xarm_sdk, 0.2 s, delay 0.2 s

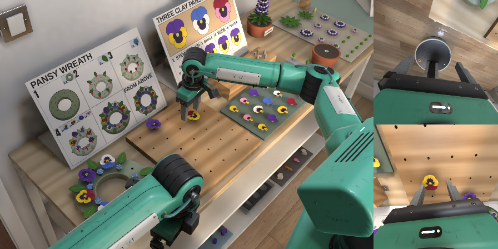R 613 -469 73, 1 1 -100, 7 100 1, 57. L 359 21 232, -1 0 -100, 0 -100 0, 110. Base. Camera 144 382 1019, 34 -60 -72, -85 -53 4
right.set_servo_cartesian([612.5, -468.9, 72.7, 179.5, 0.6, 175.7])
right.set_gripper_position(439)
left.set_servo_cartesian([358.6, 21.1, 231.8, -179.9, 0.5, 0.0])
left.set_gripper_position(850)
base.move(0.0, 0.0, 0.0)

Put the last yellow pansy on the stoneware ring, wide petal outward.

right.set_servo_cartesian([607.1, -483.8, 66.1, 179.9, 0.2, 168.1])
left.set_servo_cartesian([358.7, 21.2, 231.7, -179.9, 0.5, 0.0])
